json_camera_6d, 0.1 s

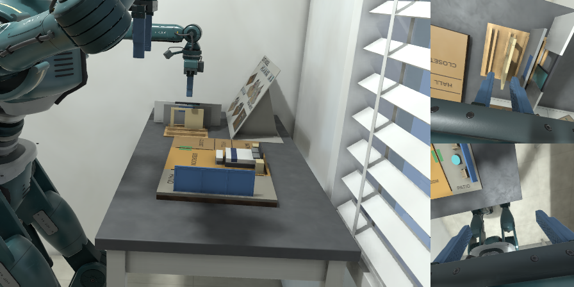R -146 -192 917, -7 95 31, 3 31 -95, 110. L -92 -184 1638, -7 95 30, -2 -30 95, 28. Base. Camera 487, 7 -95 -31
{"right": {"position": [-0.146, -0.192, 0.917], "rotation": [0.997, 0.056, 0.050, 0.031, 0.308, -0.951], "gripper": 0.110}, "left": {"position": [-0.092, -0.184, 1.638], "rotation": [-0.997, -0.060, -0.045, -0.025, -0.304, 0.952], "gripper": 0.028}, "base": [0.000, 0.000, 0.000]}

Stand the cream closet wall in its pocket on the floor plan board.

{"right": {"position": [-0.146, -0.192, 0.917], "rotation": [0.997, 0.056, 0.050, 0.031, 0.308, -0.951], "gripper": 0.110}, "left": {"position": [-0.095, -0.172, 1.653], "rotation": [-0.997, -0.060, -0.046, -0.025, -0.308, 0.951], "gripper": 0.028}, "base": [0.000, 0.000, 0.000]}
